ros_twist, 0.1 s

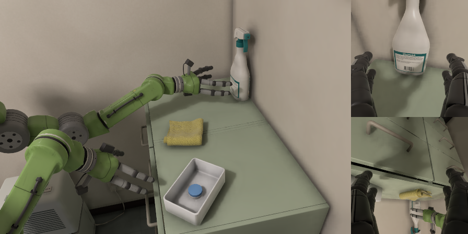R 473 66 1, 53 35 -77, -55 84 0, 126, tips 18 -74 147, 18 74 147, -18 74 147, -18 -74 147. L 822 387 59, 97 19 -17, 19 -98 0, 126, tips 19 74 147, 18 -74 147, -18 -74 146, -18 74 147. Camera 583 -473 556, 6 80 -59, 98 -15 -11

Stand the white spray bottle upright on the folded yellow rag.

right_twist: {linear: {x: 0.000, y: 0.000, z: 0.000}, angular: {x: 0.00, y: 0.00, z: 0.00}}
right_gripper: {position: 0.126}
right_thumb: {thumb_x: 0.000, thumb_y: 0.000, thumb_z: 0.000}
right_index: {index_x: 0.000, index_y: 0.000, index_z: 0.000}
right_middle: {middle_x: 0.000, middle_y: 0.000, middle_z: 0.000}
right_ring: {ring_x: 0.000, ring_y: 0.000, ring_z: 0.000}
left_twist: {linear: {x: 0.031, y: -0.005, z: -0.013}, angular: {x: 0.00, y: 0.00, z: 0.00}}
left_gripper: {position: 0.126}
left_thumb: {thumb_x: 0.000, thumb_y: 0.000, thumb_z: 0.000}
left_index: {index_x: 0.000, index_y: 0.000, index_z: 0.000}
left_middle: {middle_x: 0.000, middle_y: 0.000, middle_z: 0.000}
left_ring: {ring_x: 0.000, ring_y: 0.000, ring_z: 0.000}
